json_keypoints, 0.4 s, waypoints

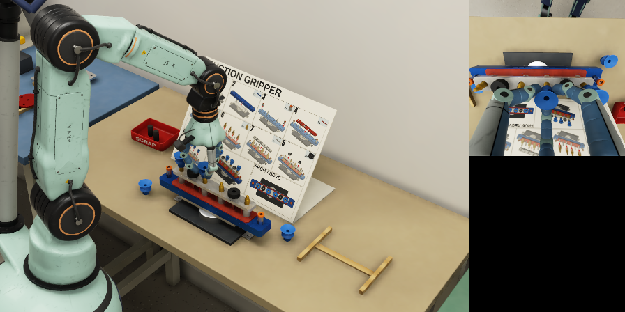R 312 -10 988, -1 0 -100, 24 97 0, 23, tips 0 -20 146, 17 10 145, -17 9 145. Base. Camera -428 -1112 1966, 49 65 -58, 81 -59 2
{"arm": {"points": [312.6, -10.0, 1108.4, 306.4, -30.6, 988.4, 316.6, 10.8, 988.4], "thumb": [0.0, -19.5, 145.7], "index": [16.6, 9.5, 145.4], "middle": [-17.1, 9.1, 145.3]}, "base": [0.0, 0.0, 0.000]}

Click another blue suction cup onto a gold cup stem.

{"arm": {"points": [312.6, -10.1, 1105.4, 308.2, -23.2, 985.4, 314.8, 3.4, 985.4], "thumb": [0.0, -8.8, 141.5], "index": [3.7, 0.1, 138.0], "middle": [-4.2, 1.3, 138.8]}, "base": [0.1, 0.0, 0.000]}
